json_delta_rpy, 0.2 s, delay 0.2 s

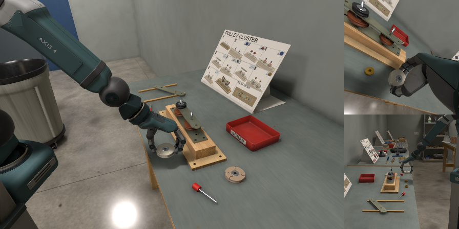R 190 -444 69, 0 0 -100, 25 -97 0, 50, tips 15 12 124, 21 77 125, 4 77 125. Base. Camera -323 -593 505, 84 20 -51, 19 -98 -7

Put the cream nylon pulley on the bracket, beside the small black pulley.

{"arm": {"position": {"x": 14.0, "y": -5.8, "z": 28.8}, "rotation": {"roll": -0.1, "pitch": 0.1, "yaw": 1.2}, "grip": 0.37}}
